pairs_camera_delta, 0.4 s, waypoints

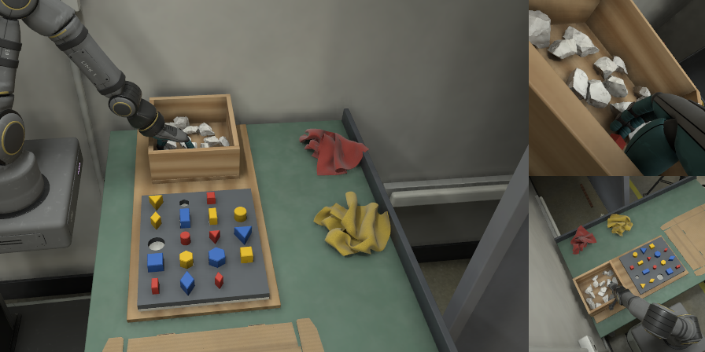R -222 -43 1305, -8 76 64, 97 -7 21, 43, tips 13 12 104, 18 67 105, 3 68 106. Base. Camera 897, 5 -74 -67

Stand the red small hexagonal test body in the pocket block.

position x=+0 y=+1 z=-2 rotation rx=-0.3 ry=+5.7 rz=+4.7 grip=+1 thumb thumb_x=+0 thumb_y=+0 thumb_z=+0 middle middle_x=+0 middle_y=+0 middle_z=-1 | base forward=+0 left=+0 turn_left=+0.0
